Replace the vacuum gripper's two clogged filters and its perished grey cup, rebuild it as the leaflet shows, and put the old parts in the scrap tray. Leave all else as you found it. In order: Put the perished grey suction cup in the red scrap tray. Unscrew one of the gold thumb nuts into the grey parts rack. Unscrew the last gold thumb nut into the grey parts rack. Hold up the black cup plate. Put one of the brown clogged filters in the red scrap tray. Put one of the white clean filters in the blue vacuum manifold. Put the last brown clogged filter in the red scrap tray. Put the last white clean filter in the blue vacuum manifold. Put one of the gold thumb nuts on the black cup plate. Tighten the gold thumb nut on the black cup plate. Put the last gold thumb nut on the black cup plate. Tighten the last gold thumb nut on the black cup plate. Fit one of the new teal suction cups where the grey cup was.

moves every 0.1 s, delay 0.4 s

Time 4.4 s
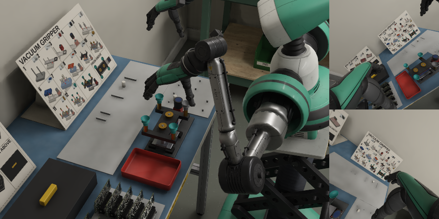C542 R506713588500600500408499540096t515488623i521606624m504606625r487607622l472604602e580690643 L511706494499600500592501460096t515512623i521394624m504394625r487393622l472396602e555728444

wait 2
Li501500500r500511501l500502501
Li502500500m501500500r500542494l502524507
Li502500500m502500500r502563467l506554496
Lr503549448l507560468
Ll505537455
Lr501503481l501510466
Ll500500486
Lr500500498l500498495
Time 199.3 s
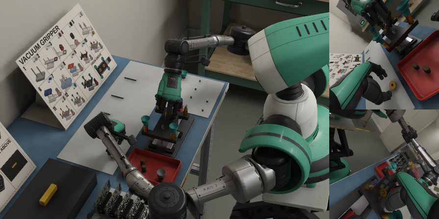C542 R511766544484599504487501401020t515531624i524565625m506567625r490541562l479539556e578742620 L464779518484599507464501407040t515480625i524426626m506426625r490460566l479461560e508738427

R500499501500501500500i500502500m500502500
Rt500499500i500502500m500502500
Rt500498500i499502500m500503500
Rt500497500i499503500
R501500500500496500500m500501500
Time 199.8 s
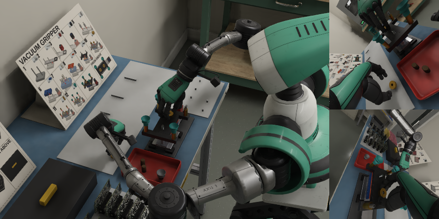C542 R511766544488598512428500431022t515530624i525566625m507567625r491540561l479540555e581738623 L464779518484599507464501407040t515480625i524426626m506426625r490460566l479461560e508738427

R501501500500477499500t500497500i500501500m500499500r500500501l500500501
R500501502500457499500r500500502l500500502
R499500502500446500500t500498500
R499500502499443500500r500500502l500500502
R499499501499442500500r499500502
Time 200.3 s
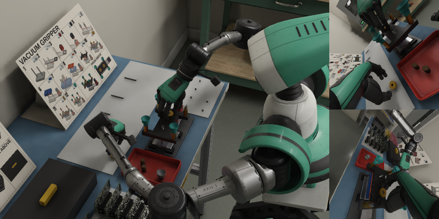C542 R511766544487598512433500426029t515527624i524570625m507571625r491540561l479540555e581738623 L464779518484599507464501407040t515480625i524426626m506426625r490460566l479461560e508738427

R499499501499443500500i500498500m500498500r499500502l500499502e465501475
R499499500499461500500t500503501i500495500m500495500r500500502
Ri500495500m500495500
Rt500504500i500495500m500498500
R501500501501503499500i499498499m500498499
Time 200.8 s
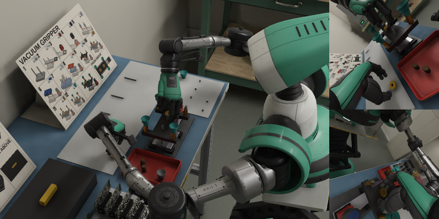C542 R510766544483598496527501404030t515525624i524570625m507570625r490540565l478540558e574743618 L464779518484599507464501407040t515480625i524426626m506426625r490460566l479461560e508738427

R501500500501521499500t501506498i499497499m500496498r500500498l501501499
R501500499501543500500t501512496i499494498m499493497r500500497l501500497
R502500500501555501500t502515495i499492498m499491497l501500497
R502500499500557501500r500500497l501500497e530488520
R501500499500556500500i498491498m500491497r500500497
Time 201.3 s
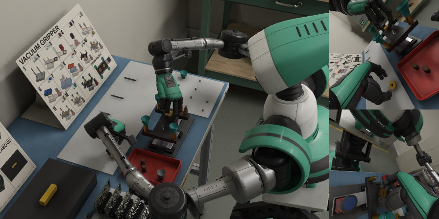C542 R510766544485599493544500410023t515529624i524566625m507567626r490540566l478539559e568742613 L464779518484599507464501407040t515480625i524426626m506426625r490460566l479461560e508738427

R500500499500554500500t502512497l500500498
R500500499499541501500t501506499i499495499m500495499r500500499l500500499e500496500
R500499500500520501500t499500500i501500500m499500500r500500502l500500501
R501500501500493501500t500500499i500501500m500501500r500500502
R501500502500466500500t500499500i500502500m500502500
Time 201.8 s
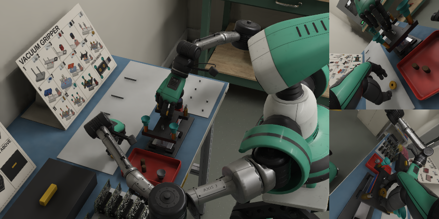C542 R510766544486599510449502414019t515531623i524565625m506566625r491540561l479539555e581739622 L464779518484599507464501407040t515480625i524426626m506426625r490460566l479461560e508738427

R501500503500450500500t500498500i500502500m500502500
R500499502499444500500i500502499m500502499
R499499501499443500500
R499499501499442500500
R499499501499450499500t501502501i499496501m501496501r499500503l500500504
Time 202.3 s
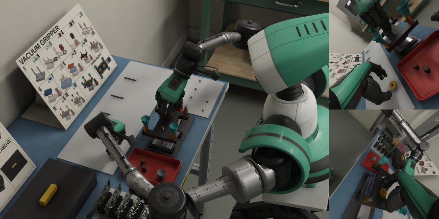C542 R511766544485598509454501411024t515530623i525568626m505569626r491540563l479539556e581739623 L464779518484599507464501407040t515480625i524426626m506426625r490460566l479461560e508738427

R499499500499473499500i499497501m501496501
Ri499496500m501496500
R501499499501500500500t500502499m500499499
R501500500501510500500t500508497i499495498m500496498r500500499l500500498e507497507
R501500499501533500500t501515495i499493498m500494497r500500497
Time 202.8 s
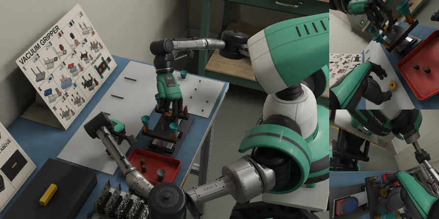C542 R510766544485599492547500412024t515529624i524567626m506568626r490540564l479539558e569743614 L464779518484599507464501407040t515480625i524426626m506426625r490460566l479461560e508738427

R502499499501551500500t502517495i499493498m500493497l501500497
R502499499500556500500t502514496m499494498r500500497l501501497
R501499498500555501500t502514496m499493498r500500497
R500499498500554501500i499492498m499492498l501501498e515485510
R500500498500550501500t502511497i499494498m500494498l500500499e503490502
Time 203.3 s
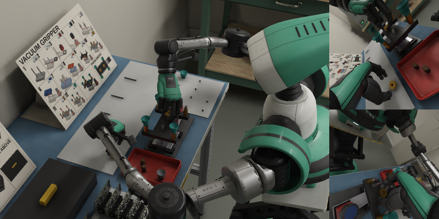C542 R510766544484599498518501402020t515531624i524566625m507566625r490540564l478539558e571743616 L464779518484599507464501407040t515480625i524426626m506426625r490460566l479461560e508738427

R500499499500530501500t500504499i500498499m500498499r500500501
R500499500500506500500t500499500i500501500m500501500l500500501
R500500501500478500500t500499500i500502500m500502500
R500500502500457500500t500499500i500502500m500502500
R500499503499447500500t500498500i500502500m500503500
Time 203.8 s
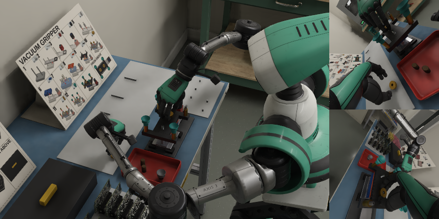C542 R511766544488598513430501428020t515531624i524565625m506566625r490540561l479540555e581738623 L464779518484599507464501407040t515480625i524426626m506426625r490460566l479461560e508738427

R500499502499444500500
R499500501499442499500
R499500501499442499500t500500501i500499500m500499500r500500504l500499504
R499499500499460500500t500503500i500496500m500495500
hold
